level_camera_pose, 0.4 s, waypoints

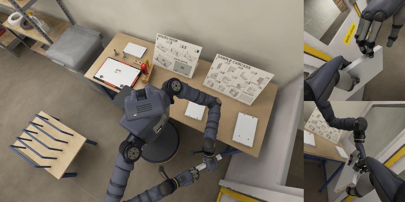R 119 1098 -20, 43 89 18, 81 -46 36, 57, tips 15 11 125, 21 83 125, 4 83 126, -13 83 122, -27 86 109. L 229 1128 23, 1 100 1, -26 -1 97, 9, tips 16 -34 124, 21 -59 126, 4 -56 124, -13 -53 121, -28 -54 109. Base. Camera 1282, -10 91 40, 99 11 0
R530775245543589518581454536057t500500500i500500500m500500500r500500500l500500500 L557782256501600501474499597009t500500500i500500500m500500500r500500500l500500500 B500500500

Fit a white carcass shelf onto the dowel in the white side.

R530775245542589517582455536059m499502500 L557781256500600500475500597000t500455474i498530485m501512495r501506497 B500500448
